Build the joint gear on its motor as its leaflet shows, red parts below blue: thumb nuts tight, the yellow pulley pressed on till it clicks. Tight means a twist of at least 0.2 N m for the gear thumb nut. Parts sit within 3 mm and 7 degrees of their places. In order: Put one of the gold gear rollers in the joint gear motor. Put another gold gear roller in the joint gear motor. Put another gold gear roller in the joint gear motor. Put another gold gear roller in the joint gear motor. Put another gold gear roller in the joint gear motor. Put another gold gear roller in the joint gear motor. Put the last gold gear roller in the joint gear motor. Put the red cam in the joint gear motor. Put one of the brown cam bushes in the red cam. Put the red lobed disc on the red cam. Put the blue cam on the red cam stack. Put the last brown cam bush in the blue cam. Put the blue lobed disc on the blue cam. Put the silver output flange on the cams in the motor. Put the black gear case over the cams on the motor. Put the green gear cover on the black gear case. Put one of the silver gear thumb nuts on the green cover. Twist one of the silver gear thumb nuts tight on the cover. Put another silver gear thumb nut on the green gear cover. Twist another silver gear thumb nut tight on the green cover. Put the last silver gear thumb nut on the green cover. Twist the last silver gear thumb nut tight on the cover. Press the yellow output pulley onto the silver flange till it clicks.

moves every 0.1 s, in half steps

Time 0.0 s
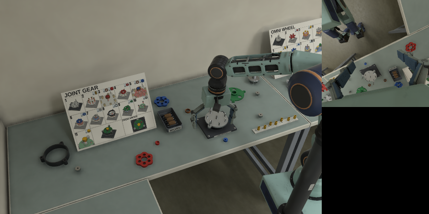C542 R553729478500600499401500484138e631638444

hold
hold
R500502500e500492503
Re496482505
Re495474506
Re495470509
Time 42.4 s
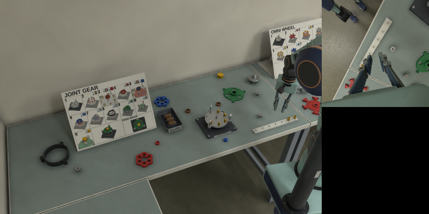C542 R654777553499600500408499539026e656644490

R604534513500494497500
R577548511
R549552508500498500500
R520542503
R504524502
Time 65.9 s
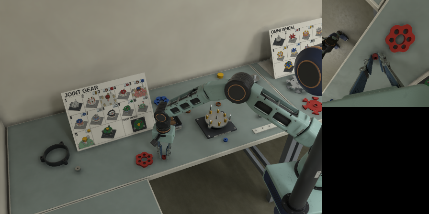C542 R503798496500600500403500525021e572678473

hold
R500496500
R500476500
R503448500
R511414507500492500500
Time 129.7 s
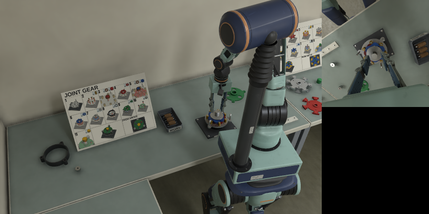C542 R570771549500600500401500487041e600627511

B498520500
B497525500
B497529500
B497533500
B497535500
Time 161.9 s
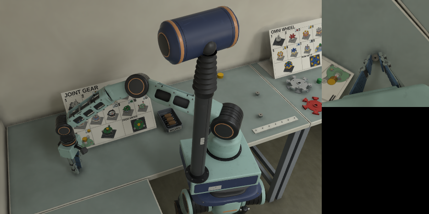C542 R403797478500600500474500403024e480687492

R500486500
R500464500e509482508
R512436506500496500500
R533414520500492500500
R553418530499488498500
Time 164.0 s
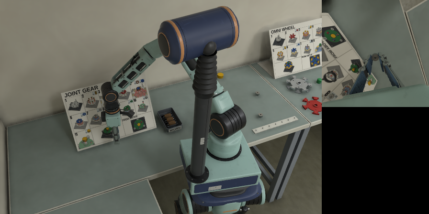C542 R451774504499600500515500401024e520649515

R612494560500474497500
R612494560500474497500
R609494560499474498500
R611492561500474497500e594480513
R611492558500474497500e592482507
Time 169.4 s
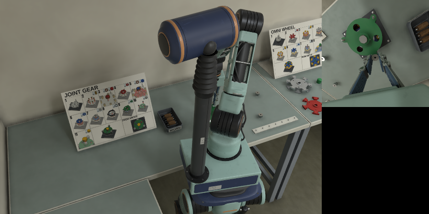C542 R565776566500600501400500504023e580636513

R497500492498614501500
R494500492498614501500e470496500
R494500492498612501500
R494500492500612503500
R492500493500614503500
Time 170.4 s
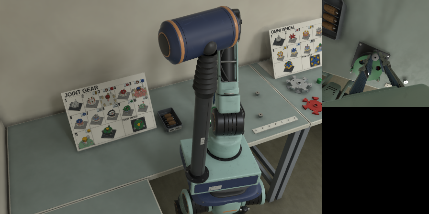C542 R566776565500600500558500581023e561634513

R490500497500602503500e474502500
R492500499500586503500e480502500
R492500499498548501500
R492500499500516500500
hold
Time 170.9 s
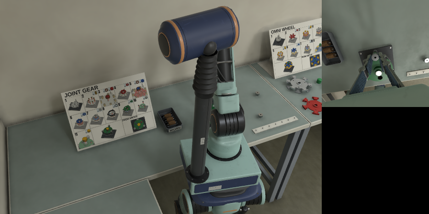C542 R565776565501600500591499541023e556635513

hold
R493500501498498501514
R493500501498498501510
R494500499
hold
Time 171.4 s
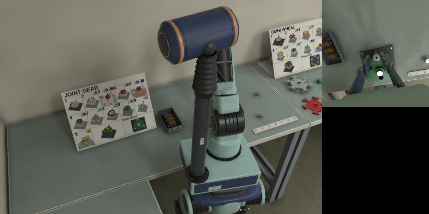C542 R564775565500600500591500542033e556635513

R502500499501492502500
R502500499500464500500
R503500500500430500500
R501500502500404500500
R503500500500392500500e537498499
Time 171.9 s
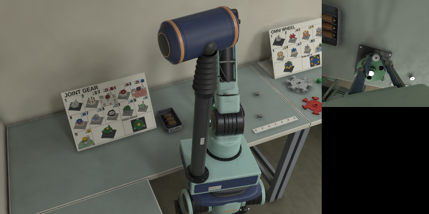C542 R565776565500600500554500584033e560634513

R500500500500388500500
R500500500500386500500
R500500500500386500500
R502500499500386500500
R502500499499386498500e537502499
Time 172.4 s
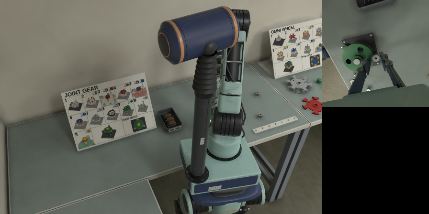C542 R565776565500600500452500588033e569634513

R500500500499386498500
R500500503500386500500
R500500500500386500500
R502500499500388500500
R500500500500388500500e541508501
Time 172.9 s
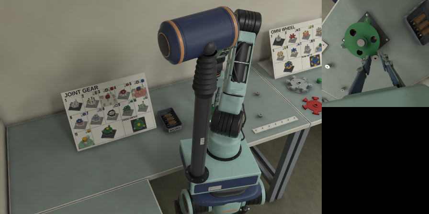C542 R565775565500600500400500500033e578636513

R500500500499386498500
R500502500499384498500
R500500500500386500500
R500500500500386500500e547516499
R500500500499386498500
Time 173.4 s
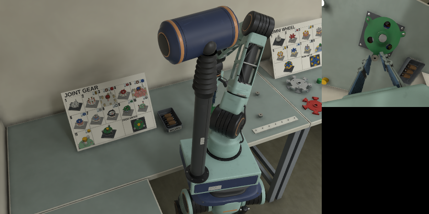C542 R565775565500600500454500411033e590639513

R500502500499388498500
R500500500500386500500
R500500500500386500500
R502500499499386498500e548528500
R500502500499388498500
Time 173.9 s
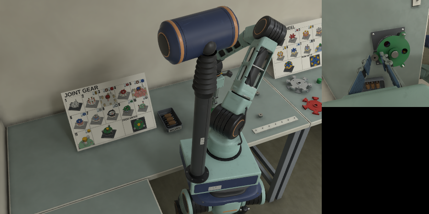C542 R565775565500600500556500417033e601644513

R501502502500398500500
R500500500500416500500
R500500500500450500500
hold
hold
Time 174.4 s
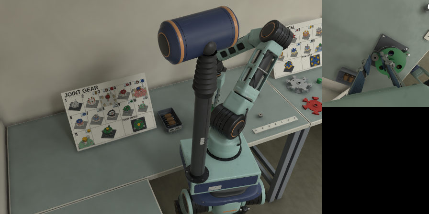C542 R565775565500600500589500455033e608649513

hold
R500500500500500500478
hold
hold
hold
hold
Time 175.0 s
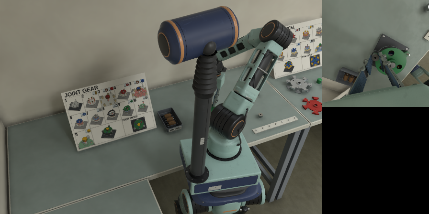C542 R565775565500600500589500455024e608649513

hold
R502500499500520500500
R502500499500554500500
R500500497500584500500e470480500
R500500497500604500500
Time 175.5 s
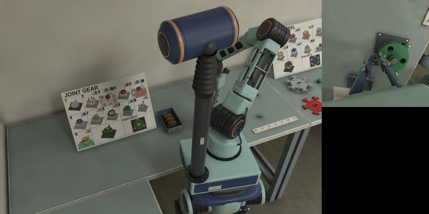C542 R565776565500600500568500427024e604646513

R500500497500612500500
R500500497500616500500
R500500497500616500500
R500500497500618500500
R500498497500616500500e463484498
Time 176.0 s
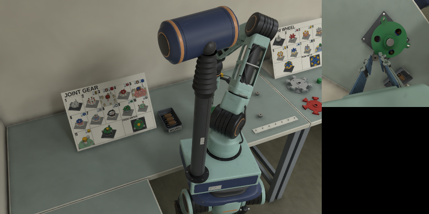C542 R565776565500600500469500405024e592640513

R500498497500616500500
R499498496501614502500
R499498496500616500500
R499498496498616501500
R499498496498616501500
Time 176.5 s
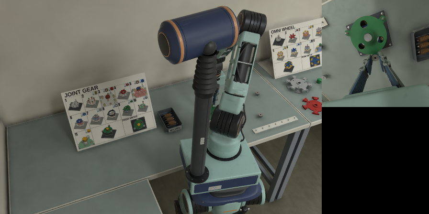C542 R565776566500600500402500482024e582637513

R499498496500616500500
R498498494500616500500
R498498494498616501500
R496498495498614501500
R496498495500616500500e472496499
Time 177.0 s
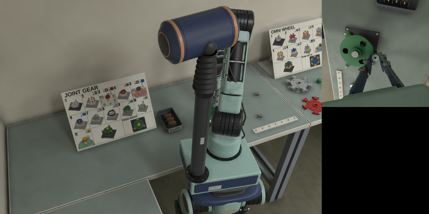C542 R565776566500600500437500578024e571635513

R496498495501616502500
R496498495500616503500
R496498495500614503500
R496498495500614500500
R495498496500614500500
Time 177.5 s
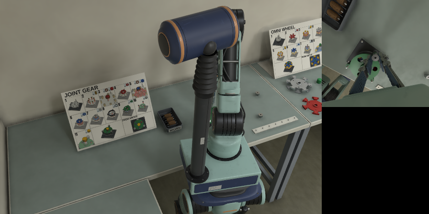C542 R565776565500600500539500592024e563634513

R495498496498608501500
R496498498498598501500
R496498498500570500500
R496498498500534500500
hold
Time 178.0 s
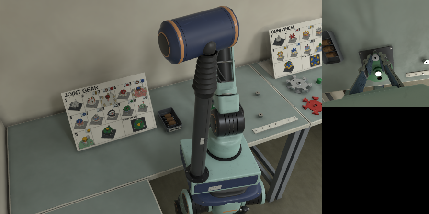C542 R565776565500600500590500543024e556635514

hold
R496498498500500500515
R496498498500500500509
hold
hold
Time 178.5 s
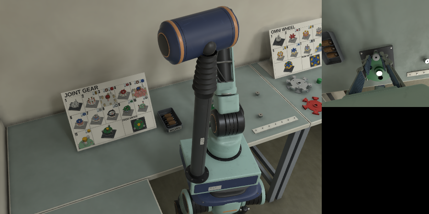C542 R565775565500600500591500543033e556635513

R500500500500494500500
R501500502500464500500
R503502500500430500500
R503502500500406500500e536498500
R500500500500394500500
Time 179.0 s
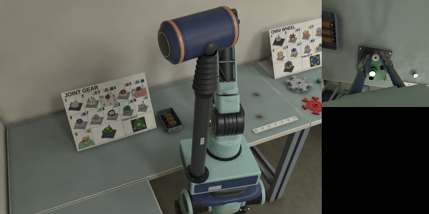C542 R565776565500600500562500579033e560634513

R500498500499388498500
R500500500499386498500
R501500502500386500500
R501500502500386500500e540502499
R500500500500386500500
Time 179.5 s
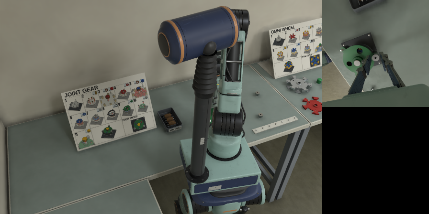C542 R565776565500600500461500592033e569635513

R500500500499386498500
R500500500499388498500
R500500500500388500500
R500500500500386500500e543508500
R500500500499386498500
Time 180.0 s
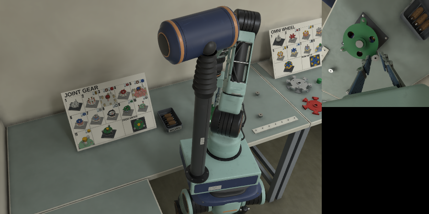C542 R565776565500600500400500510033e579636513

R500502500499386498500
R500502500500386500500
R502500499498386501500
R502500499499386498500e546516500
R501500502499386498500
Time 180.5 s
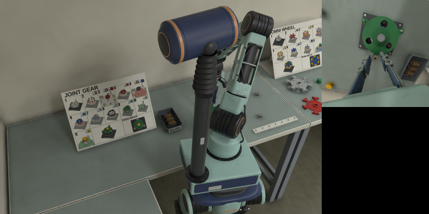C542 R565776565500600500444500417033e590639513

R500500500499386498500
R500500500500386500500
R500502500500386500500
R500502500500388500500e548528500
R500500500499388498500
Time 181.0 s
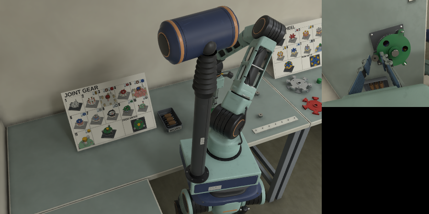C542 R565776565500600500547500411033e602645513

R500500500499398498500
R498500501500414500500
R500500500500450500500
R500500500500482500500
hold
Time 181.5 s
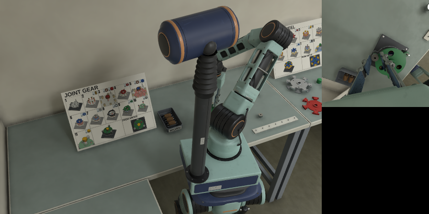C542 R565776565500600500589500455033e608649513

hold
R502500499500502500478
hold
R500500500500500500500
hold
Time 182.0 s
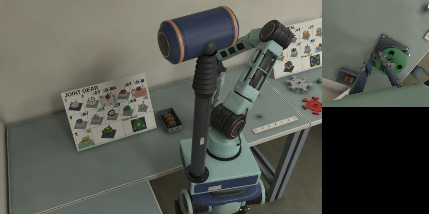C542 R565776565500600500589500455024e608649513

R502500499500506500500
R502500499500536500500e492494499
R502500499500570500500
R502500499500594500500
R502500499500610500500
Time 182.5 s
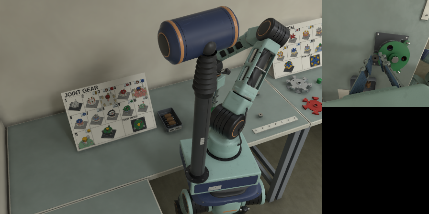C542 R565776565500600500560500420023e604646513

R502500499500614500500
R502500499500616500500
R502500499500616500500e460480498
R502500499500616500500
R502500499500616500500
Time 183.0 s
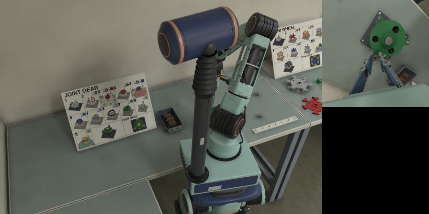C542 R565776565500600500459500409023e592640513

R502500499500616500500
R502498499500616500500
R500498497500614500500
R500498497500616500500
R500498497500616500500e464490500
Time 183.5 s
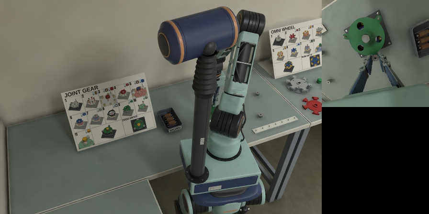C542 R565776566500600500400500492023e581637513

R500498497500616500500
R500498497500616500500
R500498497500616500500
R500498497500616500500
R500498497500616500500
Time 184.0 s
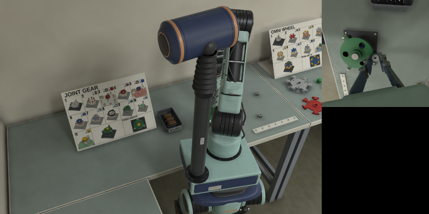C542 R565776566500600500446500584023e571635513

R499498498501616502500e472496499
R499498498501616502500
R499498498500616500500
R499498498500616500500
R499498498500612500500
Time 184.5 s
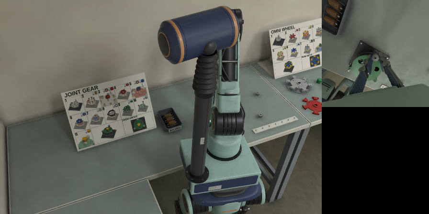C542 R565776566500600500549500587023e562635514

R499498498500602500500
R499498498500584500500
R499498498500550500500e490500497
hold
R499498498500502500500
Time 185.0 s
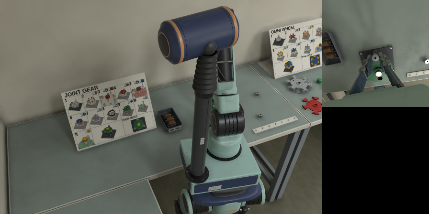C542 R565776566500600500591500542023e557635514

hold
R499498498500498500514
R499498498500498500510
hold
hold
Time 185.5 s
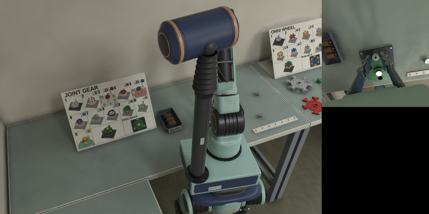C542 R565776565500600500591500542033e557635513

R500500500500494500500
R501500502500464500500
R501502502500430500500
R501502502500406500500
R500500500500392500500
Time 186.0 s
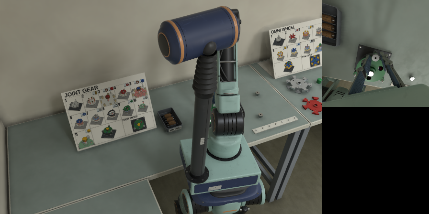C542 R565776565500600500554500584033e561635514

R500498500500386500500
R503500500499386498500
R501500502499386498500e538502501
R500500500500386500500
R502500499500386500500
